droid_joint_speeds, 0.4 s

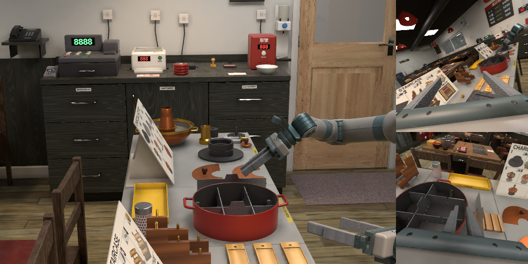R joints 58 53 -56 133 -141 78 54, 641 -212 144, 76 22 -62, 28 -96 0, 22. L joints -33 36 72 137 118 -60 134, 360 443 266, 84 -53 -7, -53 -81 -24, 128. Torso joints 580. Base. Camera 398 1655 829, 21 -94 -28, -98 -21 0

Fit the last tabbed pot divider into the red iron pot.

[-0.09, 0.34, 0.07, -0.17, 0.21, -0.42, -0.26, 0.83, 0.00, 0.01, 0.00, 0.00, 0.00, 0.00, 0.00, 0.00, -0.002, 0.000, 0.000, 0.000]
